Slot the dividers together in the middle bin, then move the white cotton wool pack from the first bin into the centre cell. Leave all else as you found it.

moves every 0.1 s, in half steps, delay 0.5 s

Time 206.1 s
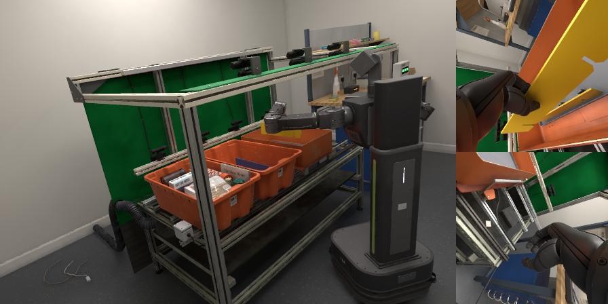C519 R722630756523592531426495567019t513524604i520555605m505555605r491534556l482533550e778625683 L569633731465590525444502417000t513467604i522457606m505455605r492465548l482465543e548599632

L386502465503448500500
L386500465504448502500i495511495
L386500465504448502500
L388500467502446503500
L388500467502446503500e499496506
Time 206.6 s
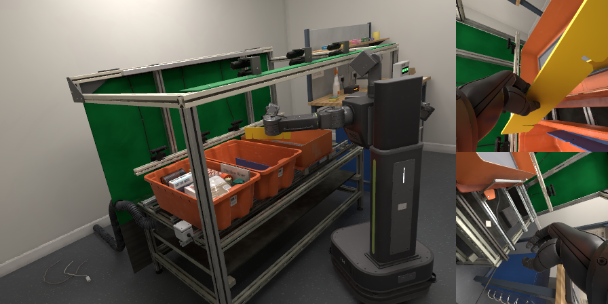C519 R722630756523592531426495567019t513524604i520555605m505555605r491534556l482533550e778625683 L546633724458590513478504403000t513467604i522457606m505455605r492464547l482465543e546599623

L388500467504446502500e498496511
L386500465504448502500e501496514
L385500466504448502500e501500522
L385500466501448502500e503500530
L388500467502448503500
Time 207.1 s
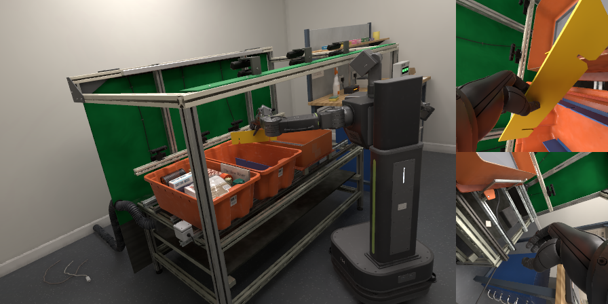C519 R722630756523592531426495567019t513524604i520555605m505555605r491534556l482533550e778625683 L523634717455590499514505401000t513467604i518456606m505456605r492464547l482465543e545600619

L403500470501454502500
L425498476502464503500i499511495m499506497
L454498485501478502500
L478498491501488502500
hold
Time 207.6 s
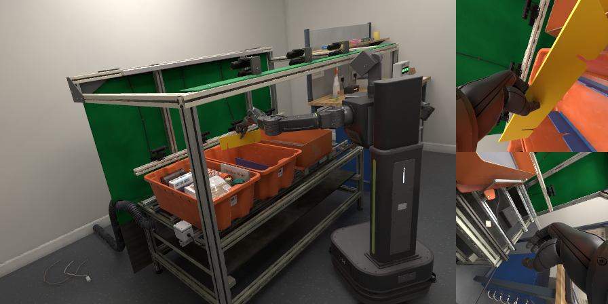C519 R722630756523592531426495567019t513524604i520555605m505555605r491534556l482533550e778625682 L500634710458590485548507412000t513467604i518456606m505456605r492464547l482465543e546599622

hold
hold
hold
hold
L503498500
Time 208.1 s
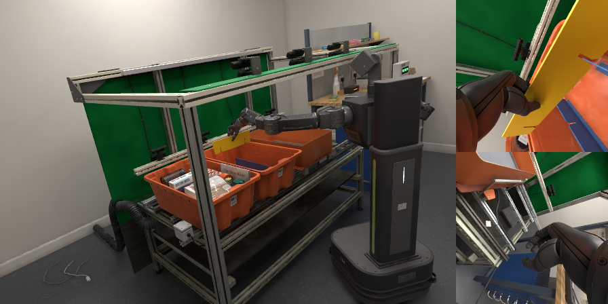C519 R722630756523592531426496567019t513524604i520555605m505555605r491534556l482533550e778625682 L488635706462590478564508424000t513468604i521457606m505455605r492464547l482465543e546599627

hold
hold
L504496499
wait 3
L500520497503498500500
L499546496506498501500
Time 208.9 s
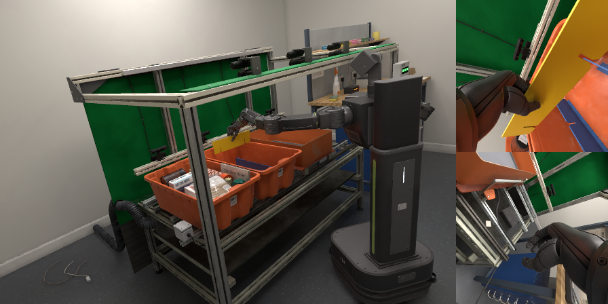C519 R722630756523592531426496567019t513524604i520555605m505555605r491534556l482533550e778625682 L488635706462590478564509424000t513468604i521457605m505455605r492464547l482465543e547599628

L500584493508496501500
L498612491510496500500t502482493i495512495
L500626493
L501628494
L502608496t504483493i500512495m500506497
L503586498
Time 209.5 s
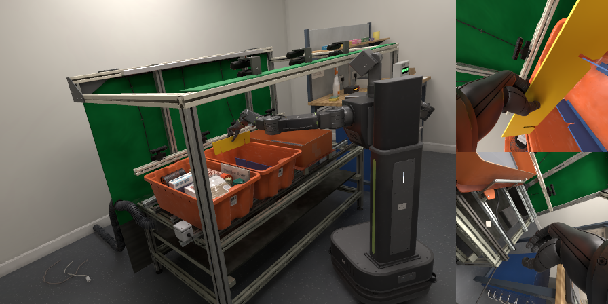C519 R722630756523592531426495567019t513524604i520555605m505555605r491534556l482533550e778625682 L488637706462590478565510424000t513468604i521457605m505455605r492464547l482465543e547600627

L503570498e507518520
L503566498
L502566499
L502566499
L502568499
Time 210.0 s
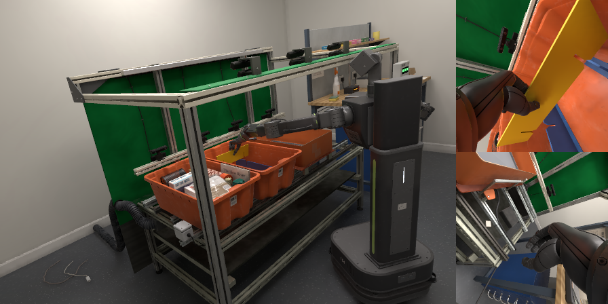C519 R722630756523592531426496567019t513524604i520555605m505555605r491534556l482533550e778625682 L487661705462591481566512426000t513467604i517456606m504456605r492464547l482465543e547607628

L502566499
L503558498
L503546498
L503528498
hold
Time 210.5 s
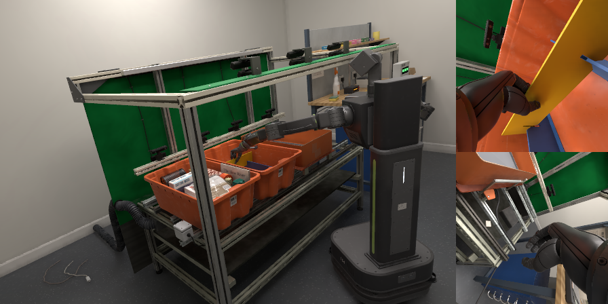C519 R722630756523592531426496567019t513524604i520555605m505555605r491534556l482533550e778625682 L487676705462591481566513426000t513467604i521457606m505455605r492464547l482465543e549612633

hold
hold
L503502500
hold
Lt502487495i497509496m500505498
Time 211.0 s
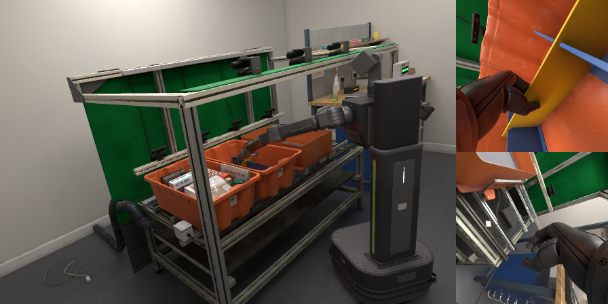C519 R722630756523592531426495567019t513524604i520555605m505555605r491534556l482533550e778625682 L487686705462591481566513426000t513467604i521457606m505455605r492464547l482465543e551616636

Lt501495499i499503499m500502500
L503498500t500501500i500499500m500499500
L503486500i500498500m500499500
L502468499t501502500i500498500m500498500
L504436499500504500500t501502500i500498500m500497500
L507410500500510500500t500505500i500493500m500494500r500501501l500501501
L514388505497522500500t500506500i500490500m500493500r500502503
L520380510496534498500t500504500i499492500r500501505l500502504
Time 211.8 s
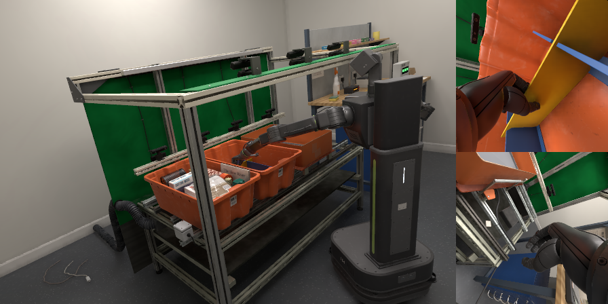C519 R722630756523592531426495567019t513524604i520555605m505555605r491534556l482533550e778625682 L487687705462591481566513426002t512469605i521456606m505454606r492464547l482465543e551617636

L522374513493542498500
L526374518493548498500r500500502
L530380520493550498500r500500502l501500504
L536388525494552499500
L546402531494550499500r500500502
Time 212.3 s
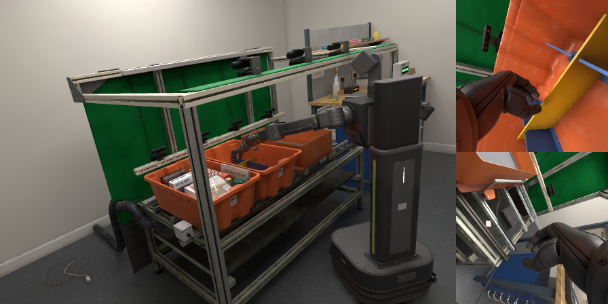C519 R722630756523592531426496567019t513524604i520555605m505555605r491534556l482533550e778625682 L488673706461590483561512422015t512475605i521447606m505447606r492466549l482466544e548611630

L556416538493550498500r500500502l500500501
L567432542493550498500e500480513
L576446548493552498500
L585462554493550498500r500500501
L594476559493550498500
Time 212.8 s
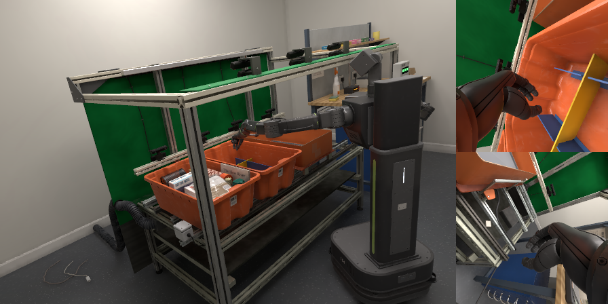C519 R722630756523592531426496567019t513524604i520555605m505555605r491534556l482533550e778625682 L494650710458590492533507406018t513476605i520445606m505446606r492466553l482467549e546603622

L601486564493550498500
L605492566493550498500
L608494567493550498500
L608496567493550498500e516498561
L609498568493550498500
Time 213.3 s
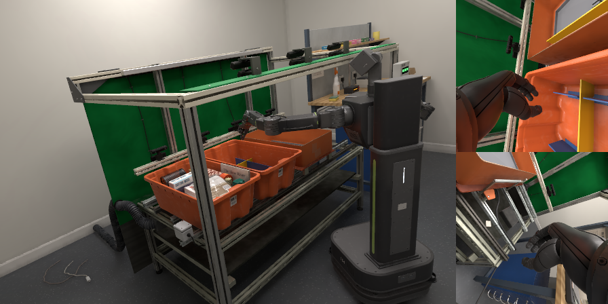C519 R722630756523592531426496567019t513524604i520555605m505555605r491534556l482533550e778624682 L508638720458591502499502400018t513476605i520445606m505446606r492466555l482467550e546600624

L607500570493550498500
L606504568493550498500
L602510566493550498500
L593530560493550498500
L581546554496548498500
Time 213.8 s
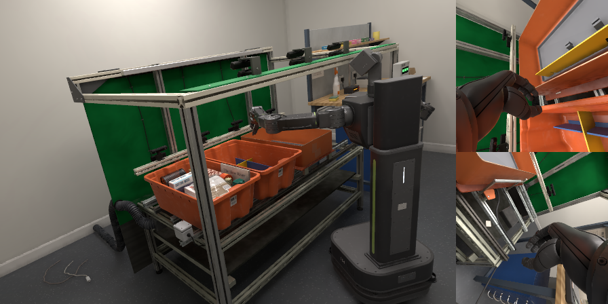C519 R722630756523592531426496567019t513524604i520555605m505555605r491534556l482533550e778624682 L528637734462592512466498406018t513476605i520445606m505446606r492466555l482467550e548600634

L564556545496542498500
L545554534496532498500
L527536520497520500500
L513520508
hold
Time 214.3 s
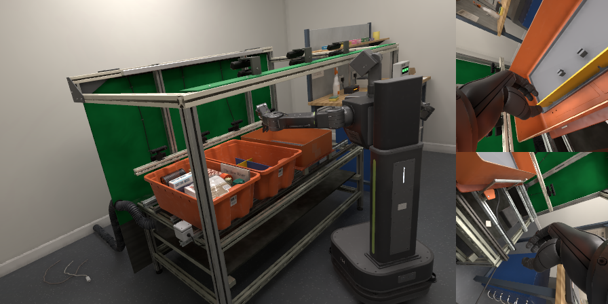C519 R722630756523592531426495567019t513524604i520555605m505555605r491534556l482533550e778625683 L550641749469593519433494426018t513476605i520445606m505446606r492466555l482467550e556602652

hold
hold
hold
L502498499
L502508499
